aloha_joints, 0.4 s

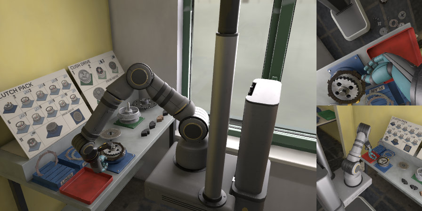R joints -14 40 21 106 -51 58 -36, 420 88 70, 24 -88 -41, -9 40 -91, 12, tips 13 27 104, 20 51 105, 6 52 105. Torso joints 568. Base. Camera -182 780 744, 40 -81 -42, -90 -43 -2
[-0.245, 0.703, 0.374, 1.842, -0.891, 1.015, -0.630, 0.15, 0.013, 0.027, 0.104, 0.020, 0.051, 0.105, 0.006, 0.052, 0.105, 0.568, 0.000, 0.000, 0.000]

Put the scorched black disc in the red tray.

[-0.243, 0.711, 0.368, 1.842, -0.897, 1.003, -0.627, 0.15, 0.013, 0.027, 0.104, 0.020, 0.051, 0.105, 0.006, 0.052, 0.105, 0.568, 0.000, 0.000, 0.000]
